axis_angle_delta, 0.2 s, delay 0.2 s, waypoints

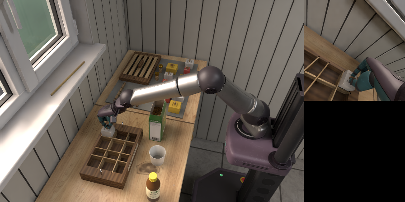R 717 158 109, 4 0 -100, 100 -5 4, 0, tips 15 37 124, 16 53 125, 6 46 63, -10 43 56, -22 42 50. Base. Camera 284 886 1052, 20 -70 -69, -96 -27 -1

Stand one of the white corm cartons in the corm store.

position: 0.0 0.1 -2.8; rotation: -0.42 -0.19 0.89 0.2; thumb: 0.1 0.8 -0.3; index: 0.1 -0.8 -0.3; middle: 0.0 -0.1 0.1; ring: 0.0 0.0 0.0; little: 0.1 -0.1 0.1
base: 0.0 0.0 0.0
